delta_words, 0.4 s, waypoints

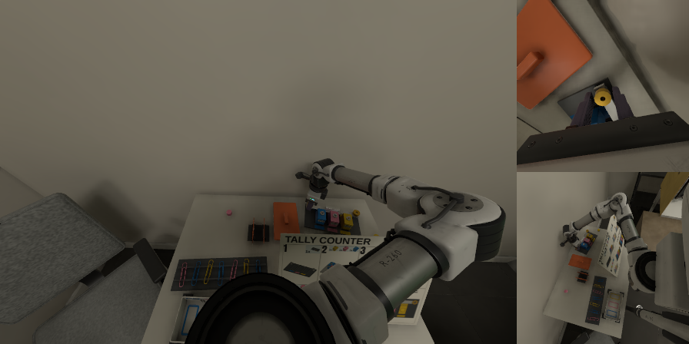R 236 655 449, 0 100 0, 46 0 89, 34. Base. Camera 695, 0 71 71, 100 0 0

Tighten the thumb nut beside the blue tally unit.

R down 1 away 1 ccw 28 B499500500
